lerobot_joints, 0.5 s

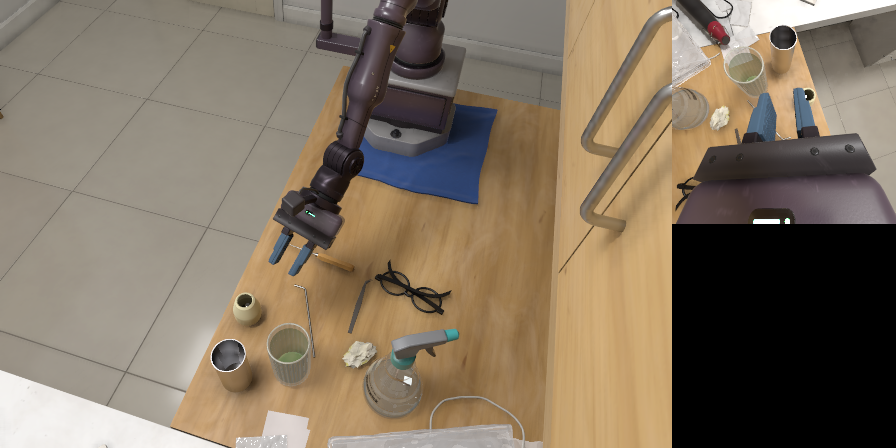R joints 0 45 -7 99 -150 18 -31, 568 -87 174, 76 -27 -59, -18 -96 21, 25. Camera 950 95 845, -57 -16 -81, -29 96 2
{"j1.pos": -0.2, "j2.pos": 45.2, "j3.pos": -6.9, "j4.pos": 98.7, "j5.pos": -150.0, "j6.pos": 17.9, "j7.pos": -31.0, "grip.pos": 26}

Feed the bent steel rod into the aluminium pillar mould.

{"j1.pos": 4.5, "j2.pos": 47.3, "j3.pos": -4.0, "j4.pos": 90.2, "j5.pos": -144.7, "j6.pos": -6.7, "j7.pos": -50.3, "grip.pos": 26}
